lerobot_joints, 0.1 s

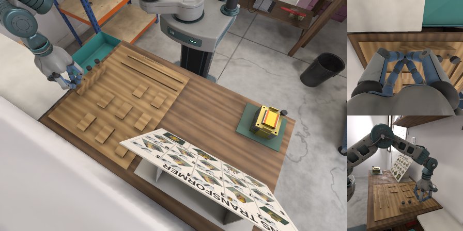R joints 57 -48 44 75 0 61 -143, 621 -211 80, 0 0 -100, -70 71 0, 15, tips 0 -17 156, 16 0 157, 0 17 157, -18 0 157. Torso joints 592. Base. Camera 758 335 617, -37 -21 -91, -51 86 1
{"j1.pos": 56.7, "j2.pos": -48.0, "j3.pos": 43.6, "j4.pos": 75.3, "j5.pos": 0.0, "j6.pos": 61.1, "j7.pos": -143.2, "grip.pos": 10, "thumb_x.pos": 0.0, "thumb_y.pos": -16.8, "thumb_z.pos": 156.3, "index_x.pos": 16.3, "index_y.pos": 0.0, "index_z.pos": 156.8, "middle_x.pos": 0.0, "middle_y.pos": 17.5, "middle_z.pos": 156.8, "ring_x.pos": -18.0, "ring_y.pos": 0.0, "ring_z.pos": 156.6, "t1.pos": 591.6, "forward.pos": 0.0, "left.pos": 0.0, "turn_left.pos": 0.0}

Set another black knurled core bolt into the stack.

{"j1.pos": 56.7, "j2.pos": -48.0, "j3.pos": 43.2, "j4.pos": 75.2, "j5.pos": 0.0, "j6.pos": 61.6, "j7.pos": -143.3, "grip.pos": 0, "thumb_x.pos": 0.0, "thumb_y.pos": -4.3, "thumb_z.pos": 149.4, "index_x.pos": -6.0, "index_y.pos": 0.0, "index_z.pos": 143.6, "middle_x.pos": 0.0, "middle_y.pos": -3.8, "middle_z.pos": 143.8, "ring_x.pos": 3.5, "ring_y.pos": 0.0, "ring_z.pos": 144.2, "t1.pos": 591.6, "forward.pos": -0.1, "left.pos": 0.0, "turn_left.pos": 0.0}
